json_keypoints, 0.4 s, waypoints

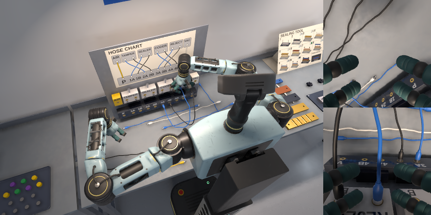R 503 9 212, 2 0 -100, -6 100 0, 35, tips 19 -26 111, 19 25 110, -19 25 111, -19 -25 111. L 331 447 213, 8 -12 -99, 79 62 -1, 40, tips 19 28 113, 19 -28 112, -19 -28 112, -19 28 112. Base. Camera -235 347 1115, 58 -16 -80, -31 -95 -4
{"right": {"points": [500.3, 9.1, 332.3, 504.5, -18.6, 212.4, 501.3, 36.6, 212.3], "thumb": [18.6, -26.1, 111.3], "index": [18.6, 25.5, 110.5], "middle": [-18.6, 25.1, 111.1], "ring": [-18.6, -25.4, 110.8]}, "left": {"points": [320.8, 460.8, 331.5, 354.5, 465.3, 212.6, 307.2, 428.2, 213.0], "thumb": [18.6, 28.4, 112.6], "index": [18.6, -27.9, 112.2], "middle": [-18.6, -28.0, 112.2], "ring": [-18.6, 28.3, 112.5]}, "base": [0.0, 0.0, 0.000]}

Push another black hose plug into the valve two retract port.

{"right": {"points": [455.2, -87.9, 364.8, 466.9, -116.0, 245.0, 453.6, -57.6, 244.9], "thumb": [18.6, -28.4, 112.4], "index": [18.6, 28.1, 112.8], "middle": [-18.6, 28.2, 112.4], "ring": [-18.6, -28.5, 112.1]}, "left": {"points": [313.1, 358.2, 275.7, 344.7, 361.2, 156.1, 290.1, 336.3, 156.1], "thumb": [18.6, 28.2, 111.9], "index": [18.6, -28.4, 112.3], "middle": [-18.6, -28.3, 112.3], "ring": [-18.6, 28.6, 112.1]}, "base": [0.2, 0.0, 0.000]}
